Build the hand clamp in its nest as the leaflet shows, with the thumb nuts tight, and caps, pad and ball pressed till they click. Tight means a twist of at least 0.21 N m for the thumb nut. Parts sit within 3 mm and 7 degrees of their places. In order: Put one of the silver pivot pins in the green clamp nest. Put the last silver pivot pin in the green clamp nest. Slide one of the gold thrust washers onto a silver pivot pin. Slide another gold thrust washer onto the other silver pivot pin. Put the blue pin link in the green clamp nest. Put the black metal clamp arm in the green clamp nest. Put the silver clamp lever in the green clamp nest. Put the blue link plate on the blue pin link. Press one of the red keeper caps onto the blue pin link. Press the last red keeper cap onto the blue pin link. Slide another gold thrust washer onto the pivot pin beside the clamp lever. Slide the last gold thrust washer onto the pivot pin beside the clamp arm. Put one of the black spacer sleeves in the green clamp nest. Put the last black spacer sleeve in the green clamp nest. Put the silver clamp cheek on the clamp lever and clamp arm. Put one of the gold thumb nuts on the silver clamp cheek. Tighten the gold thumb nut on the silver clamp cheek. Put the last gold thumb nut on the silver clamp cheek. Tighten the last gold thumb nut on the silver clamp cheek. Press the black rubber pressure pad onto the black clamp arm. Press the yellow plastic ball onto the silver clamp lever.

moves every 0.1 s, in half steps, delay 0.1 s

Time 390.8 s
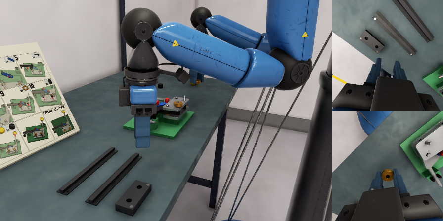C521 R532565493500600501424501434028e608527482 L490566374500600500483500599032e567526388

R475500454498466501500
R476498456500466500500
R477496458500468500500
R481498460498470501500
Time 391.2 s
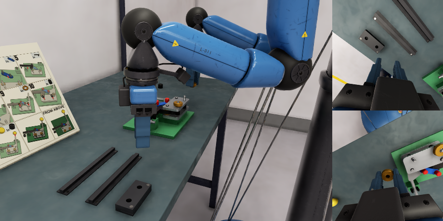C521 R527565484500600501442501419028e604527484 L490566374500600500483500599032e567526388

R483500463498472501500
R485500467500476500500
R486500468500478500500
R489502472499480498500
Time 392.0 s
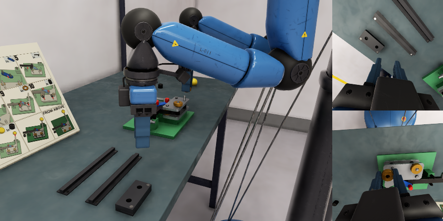C521 R521566469500600500475500403028e597528484 L490566374500600500483500599032e567526388

R493498490
R496498493
R499500496
R501500497
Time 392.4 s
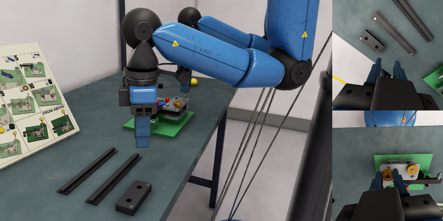C521 R520565467500600500478500403028e595527483 L490566374500600500483500599032e567526388

hold
hold
R500504500
R500508500
R500510500
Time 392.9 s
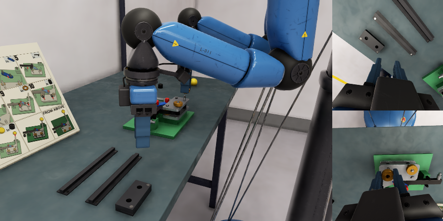C521 R520566467500600500478500403028e595527483 L490566374500600500483500599032e567526388

R500508500
R500504500
hold
R502500499
hold
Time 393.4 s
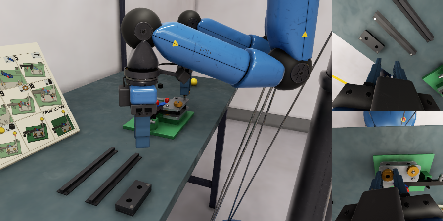C521 R520568467500600500478500403028e596527483 L490566374500600500483500599032e567526388

hold
hold
R498500501
hold
hold
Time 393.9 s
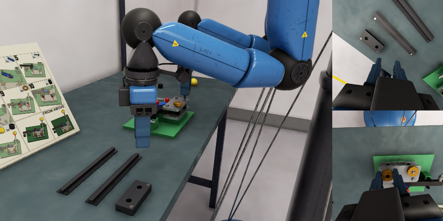C521 R520568467500600500478500403028e596527483 L490566374500600500483500599032e567526388

R500502500
hold
R500502500
R498502501
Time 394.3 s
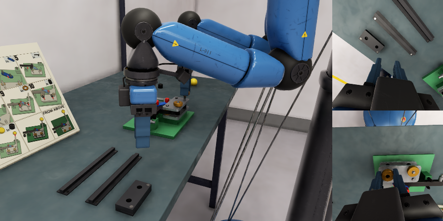C521 R520568467500600500478500403028e596527483 L490566374500600500483500599032e567526388

R498504501
hold
R501502502
R500504500
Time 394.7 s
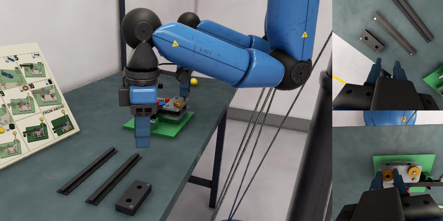C521 R519569467500600500478500403028e596527483 L490566374500600500483500599032e567526388

R500504500500500500504
R500504500
R501504502
R501504502
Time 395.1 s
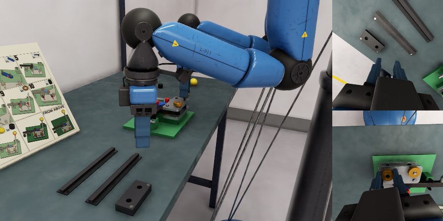C521 R519570467500600500478500403027e596527483 L490566374500600500483500599032e567526388

R500504500
R500504500
R500504500
R500504500
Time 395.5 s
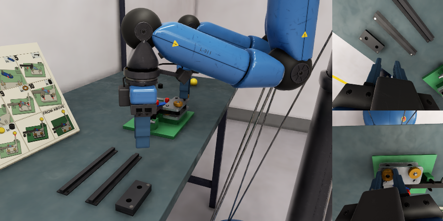C521 R519571467500600500478500403027e596528483 L490566374500600500483500599032e567526388

R500504500
R501504502
R500500500
hold
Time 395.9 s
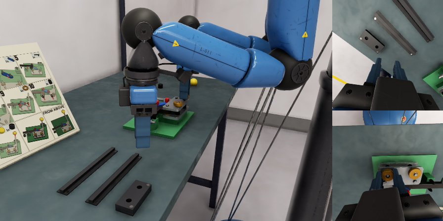C521 R519571467500600500478500403027e596527483 L490566374500600500483500599032e567526388

hold
hold
hold
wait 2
R501500502500510500500
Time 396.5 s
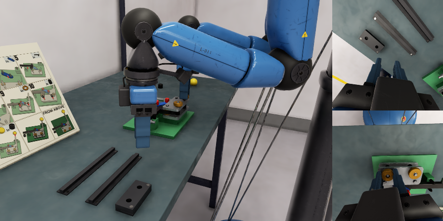C521 R519571467500600500478500403027e596527483 L490566374500600500483500599032e567526388

R501500502500526500500
R501502502500550500500
R501502502500570500500
R501502502500580500500
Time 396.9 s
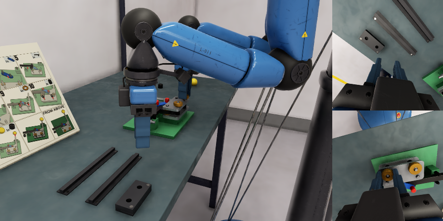C521 R519572467500600500452500412027e596527483 L490566374500600500483500599032e567526388

R501502502500582500500
R501502502500584500500
R501502502500584500500
R501502502500584500500
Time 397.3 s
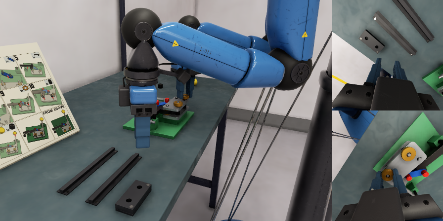C521 R519572467500600500409500458027e596527483 L490566374500600500483500599032e567526388

R501502502500582500500
R501502502500582500500
R500502500500584500500
R500502500500584500500
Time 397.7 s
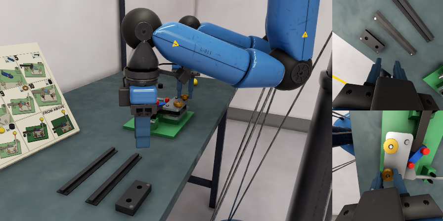C521 R519572467500600500402500519027e596528483 L490566374500600500483500599032e567526388

R500502500500582500500
R500502500500584500500
R500502500500584500500
R500502500500584500500
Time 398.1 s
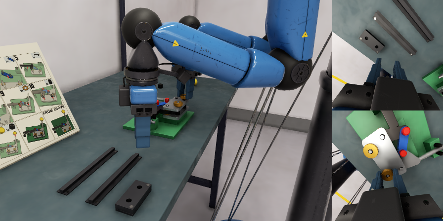C521 R519572467500600500433500574027e596528483 L490566374500600500483500599032e567526388

R500502500500582500500
R500502500500582500500
R500502500500584500500
R500502500500584500500
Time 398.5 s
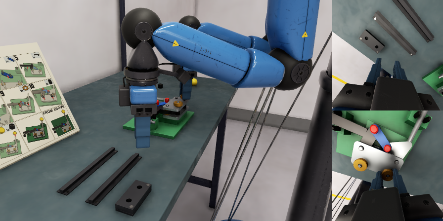C521 R520572467500600500489500599027e596528483 L490566374500600500483500599032e567526388

R500502500500584500500
R498502501500582500500
R498502501500582500500
R498502501500584500500
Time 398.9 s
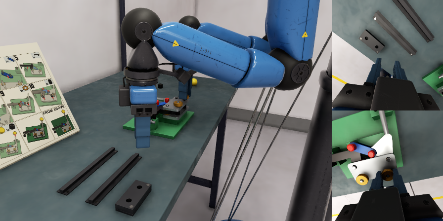C521 R519572467500600500550500587027e596527483 L490566374500600500483500599032e567526388

R498502501500584500500
R499502503500584500500
R499502503500584500500
R499502503500584500500
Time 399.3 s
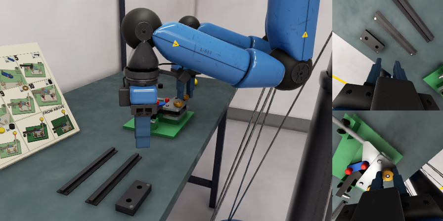C521 R519572467500600500592500540027e596528483 L490566374500600500483500599032e567526388

R499502503500582500500
R499502503500582500500
R499502503500584500500
R499502503500582500500
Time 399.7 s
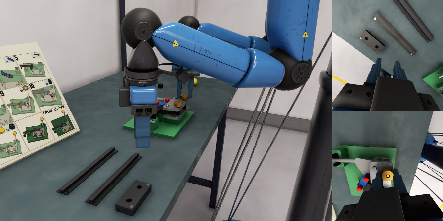C521 R519572467500600500597500478027e596527483 L490566374500600500483500599032e567526388

R499502503501572502500
R501502502501560502500
R501502502500536500500
hold
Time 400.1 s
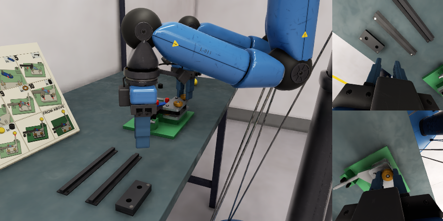C521 R519572467500600500575500434027e596528483 L490566374500600500483500599032e567526388

hold
R501502502500500500506
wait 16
R500500500500500500515
hold
hold
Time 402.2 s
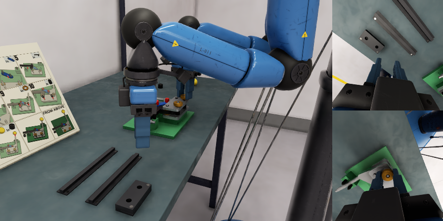C521 R519572467500600499573500432028e596528483 L490566374500600500483500599032e567526388

hold
hold
hold
hold
hold
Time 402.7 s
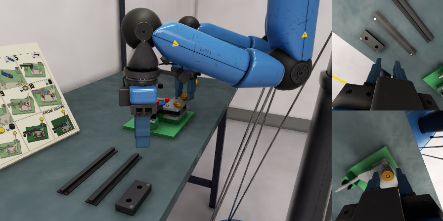C521 R519572467500600499573500432043e596528483 L490566374500600500483500599032e567526388

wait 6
R500500500500488500500
R500500500500464500500
R500498500500446500500
R500498500500440500500
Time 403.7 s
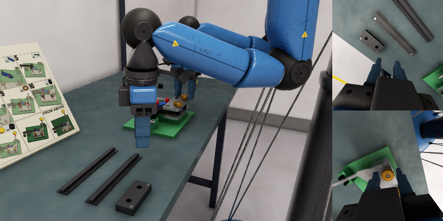C521 R519572467500600499584500446043e596527483 L490566374500600500483500599032e567526388

R500500500500440500500
R501500502500440500500
R501500502500440500500
R502500499500440500500
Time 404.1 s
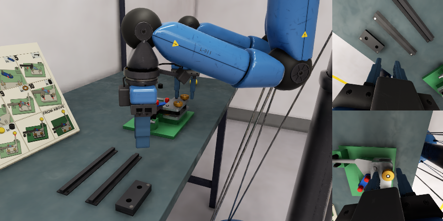C521 R519572467500600500599500490043e596527483 L490566374500600500483500599032e567526388

R502500499500440500500
R500500500500440500500
R500500500500438500500
R500498500500440500500
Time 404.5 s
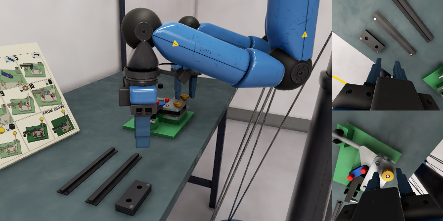C521 R519572467500600500595500530043e596527483 L490566374500600500483500599032e567526388

R500498500500440500500
R500500500500440500500
R500500500500440500500
R500500500500440500500
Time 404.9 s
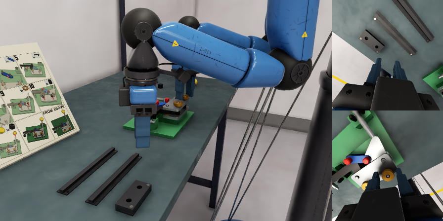C521 R519572467500600500568500574043e596527483 L490566374500600500483500599032e567526388

R499500498500440500500
R499500498500440500500
R500498500500438500500
R501498502500438500500
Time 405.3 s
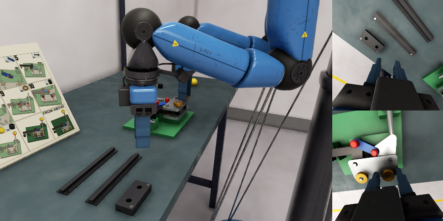C521 R519572467500600500527500596043e596527483 L490566374500600500483500599032e567526388

R501500502500440500500
R500500500500440500500
R500500500500440500500
R500500500500440500500
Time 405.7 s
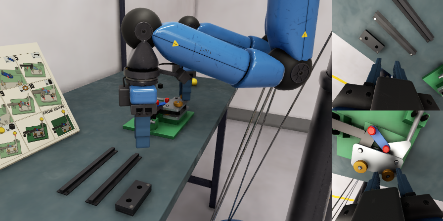C521 R519572467500600500481500598043e596527483 L490566374500600500483500599032e567526388

R500500500500440500500
R500500500500440500500
R500500500500440500500
R500500500501452502500
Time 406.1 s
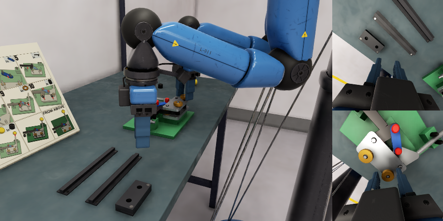C521 R519572467500600500439500579043e596527483 L490566374500600500483500599032e567526388

R500498500501476502500
hold
R500500500
hold
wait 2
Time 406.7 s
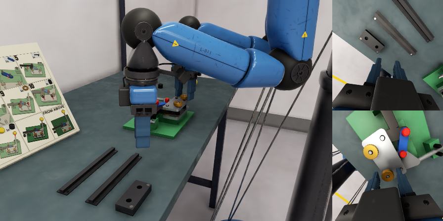C521 R519572467499600501427499568043e596528483 L490566374500600500483500599032e567526388

hold
R500500500500500500497
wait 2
R500498500500500500497
R500498500500500500497
hold
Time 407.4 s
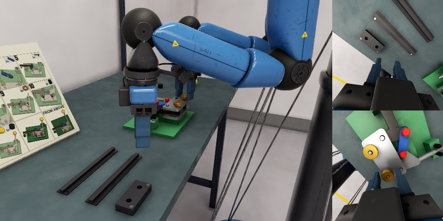C521 R519572467500600501427499568040e596528483 L490566374500600500483500599032e567526388

R500500500500500500497
hold
R502500499500500500497
hold
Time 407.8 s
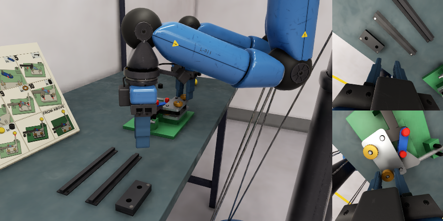C521 R519572467500600501427499568034e596528483 L490566374500600500483500599032e567526388

R500500500500500500497
hold
R500500500500500500497
hold
R500500500500500500497
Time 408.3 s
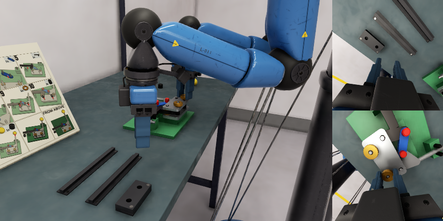C521 R519572467500600501427499568028e596527483 L490566374500600500483500599032e567526388

R500500500500500500497
R500500500500500500497
R500500500500500500497
R500500500500500500497
R500500500500500500497
R500500500500500500497
R500500500500500500497
R500500500500500500497
R500500500500500500497
R500500500500500500497
R500500500500500500497
R500500500500500500497
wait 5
R500500500500504500500
R500500500500518500500
R500500500500528500500
R500500500500530500500
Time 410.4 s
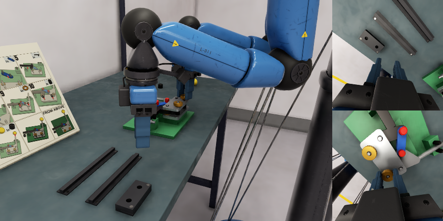C521 R519572467500600501434499575028e596528483 L490566374500600500483500599032e567526388

R500500500500530500500
R500500500500530500497
R500500500500530500497
R500500500500530500497
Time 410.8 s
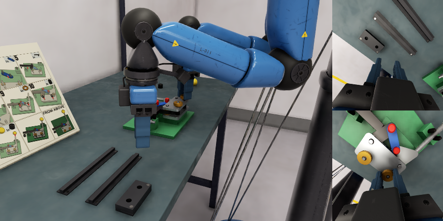C521 R519572467500600501452499588028e596527483 L490566374500600500483500599032e567526388

R500500500500530500497
R500500500500530500497
R500500500500530500497
R500500500500530500497
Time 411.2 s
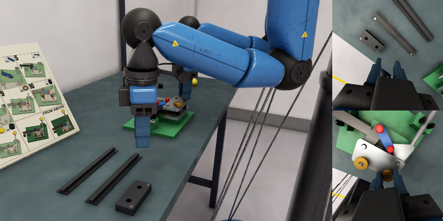C521 R519572467500600501474499597028e596527483 L490566374500600500483500599032e567526388

R500500500500530500500
R500500500500530500500
R500500500500530500497
R500500500500530500500
